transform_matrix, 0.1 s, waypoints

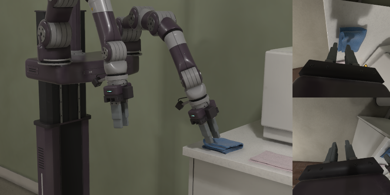R 469 -250 1045, 13 0 -99, -26 97 -3, 26. L 602 61 961, 22 29 -93, 8 94 32, 27. Camera 1507 -1272 1434, -66 72 -21, 74 68 1
right matrix: -0.958 -0.255 0.132 0.469 -0.257 0.966 0.003 -0.250 -0.128 -0.031 -0.991 1.045; gripper: 0.026
left matrix: -0.971 0.084 0.223 0.602 0.149 0.944 0.294 0.061 -0.186 0.318 -0.929 0.961; gripper: 0.027

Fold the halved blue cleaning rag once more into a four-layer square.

right matrix: -0.958 -0.255 0.132 0.470 -0.257 0.966 0.002 -0.249 -0.128 -0.031 -0.991 1.045
left matrix: -0.957 0.075 0.279 0.602 0.188 0.896 0.402 0.060 -0.220 0.437 -0.872 0.930; gripper: 0.030
